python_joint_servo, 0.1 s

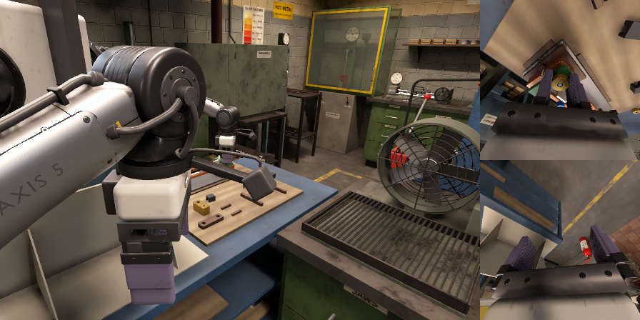R joints 37 72 -25 135 89 -110 54, 347 -356 298, 0 0 -100, 0 -100 0, 94. L joints 44 75 -67 102 74 -71 -160, 423 477 83, 0 0 -100, -12 -99 0, 27. Torso joints 431. Base. Camera 411 -615 510, 5 93 -37, 100 -5 3
right.servo_j([0.649, 1.254, -0.437, 2.350, 1.551, -1.914, 0.940])
right.gripper.move(0.094)
left.servo_j([0.771, 1.307, -1.165, 1.772, 1.298, -1.247, -2.797])
left.gripper.move(0.027)
torso.move(0.431)
base.move(0.000, 0.000, 0.000)

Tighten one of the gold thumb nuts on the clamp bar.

left.servo_j([0.774, 1.308, -1.164, 1.778, 1.299, -1.252, -2.794])
left.gripper.move(0.042)
